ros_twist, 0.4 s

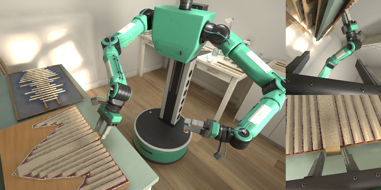R 793 41 55, 48 -13 -86, -25 -97 0, 43. L 565 337 127, 26 -96 -8, 57 8 82, 110. Base. Camera 1116 455 628, -69 -45 -57, -59 80 8

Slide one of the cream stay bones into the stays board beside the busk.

right_twist: {linear: {x: -0.051, y: -0.115, z: 0.058}, angular: {x: 0.00, y: 0.01, z: -0.01}}
right_gripper: {position: 0.013}
left_twist: {linear: {x: 0.000, y: 0.000, z: 0.000}, angular: {x: 0.00, y: 0.00, z: 0.00}}
left_gripper: {position: 0.110}
cmd_vel: {linear: {x: 0.000, y: 0.000}, angular: {z: 0.000}}
